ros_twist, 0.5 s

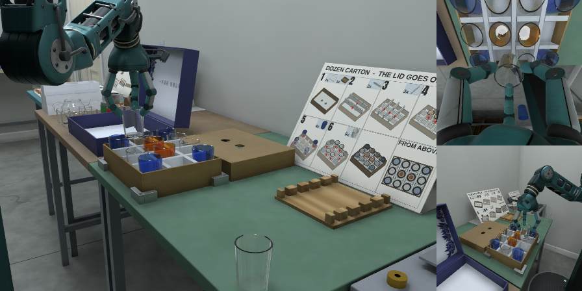R 321 145 174, 1 -1 -100, -70 -72 0, 48, tips 0 -32 152, 27 16 151, -28 16 152. Base. Camera -221 -672 363, 69 67 -28, 70 -71 0

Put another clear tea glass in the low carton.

twist: {linear: {x: -0.011, y: 0.040, z: -0.027}, angular: {x: -0.01, y: 0.00, z: 0.03}}
gripper: {position: 0.033}
thumb: {thumb_x: 0.000, thumb_y: 0.000, thumb_z: 0.000}
index: {index_x: 0.000, index_y: 0.000, index_z: 0.000}
middle: {middle_x: 0.000, middle_y: 0.000, middle_z: 0.000}
cmd_vel: {linear: {x: 0.000, y: 0.000}, angular: {z: 0.000}}
